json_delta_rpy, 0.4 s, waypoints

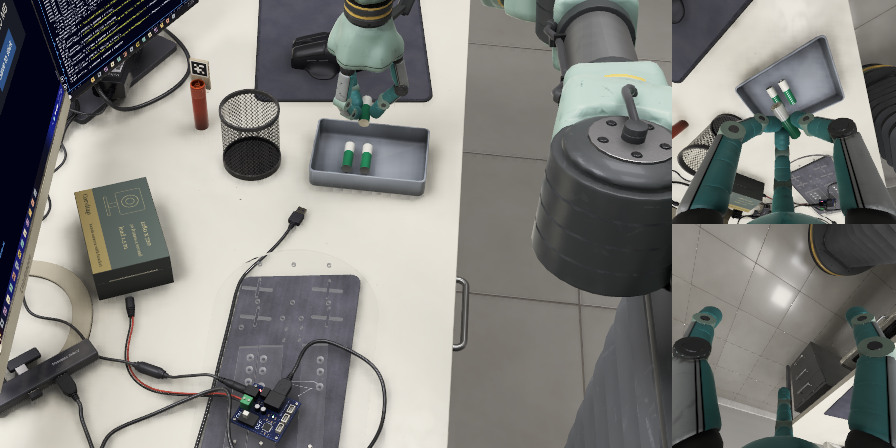R 518 -218 1038, 0 0 -100, 0 100 0, 142, tips 0 -82 147, 71 41 147, -71 41 147. L 560 425 848, 0 0 -100, 2 -100 0, 9, tips 0 17 146, 8 -7 143, -8 -7 143. Camera -431 359 1708, 67 6 -74, 12 -99 2

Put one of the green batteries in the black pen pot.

{"right": {"position": {"x": 0.1, "y": 0.8, "z": 0.0}, "rotation": {"roll": -0.1, "pitch": 0.0, "yaw": 0.0}}, "left": {"position": {"x": -8.9, "y": 102.6, "z": 22.9}, "rotation": {"roll": -0.1, "pitch": 0.2, "yaw": 0.0}, "grip": 0.00, "thumb": {"thumb_x": 0.0, "thumb_y": -7.9, "thumb_z": -3.2}, "index": {"index_x": -3.1, "index_y": 4.5, "index_z": -2.4}, "middle": {"middle_x": 3.3, "middle_y": 4.2, "middle_z": -2.2}}}
